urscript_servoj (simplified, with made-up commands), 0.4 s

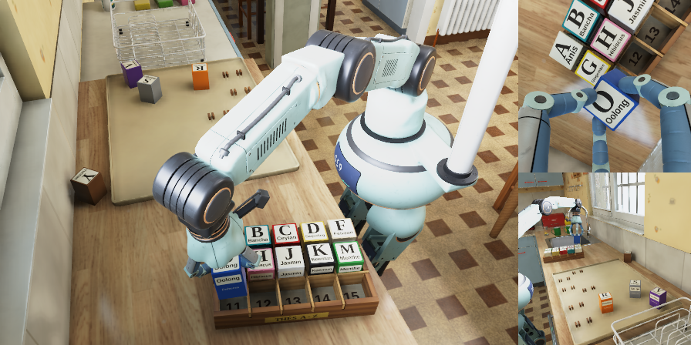R joints -37 57 38 -8 98 -44, 510 347 158, -16 -25 -95, 13 95 -27, 38, tips 0 -18 142, 30 9 145, -30 9 145. Torso joints 322. Base. Camera 577 780 764, -21 -70 -68, -96 28 0
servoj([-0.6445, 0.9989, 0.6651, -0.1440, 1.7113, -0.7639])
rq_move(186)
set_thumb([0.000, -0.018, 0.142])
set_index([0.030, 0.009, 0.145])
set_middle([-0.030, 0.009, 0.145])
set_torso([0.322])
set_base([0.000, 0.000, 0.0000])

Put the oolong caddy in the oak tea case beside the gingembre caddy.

servoj([-0.6422, 0.9889, 0.7355, -0.1395, 1.6403, -0.7582])
rq_move(213)
set_thumb([0.000, -0.005, 0.134])
set_index([-0.006, -0.002, 0.126])
set_middle([0.006, -0.002, 0.127])
